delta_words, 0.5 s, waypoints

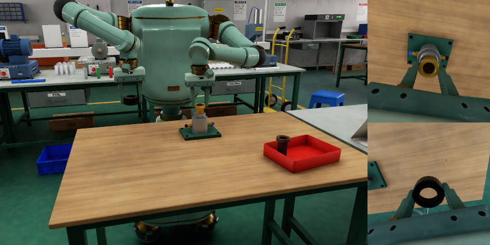R -204 282 1090, 0 100 0, -96 0 -29, 58. L 60 313 1130, 0 100 0, -99 0 -15, 43. Base. Camera 1243, 0 33 95, 100 1 0

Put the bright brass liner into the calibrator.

R right 0 close 11 L right 1 down 13 tipaway 0 close 11 B500500500
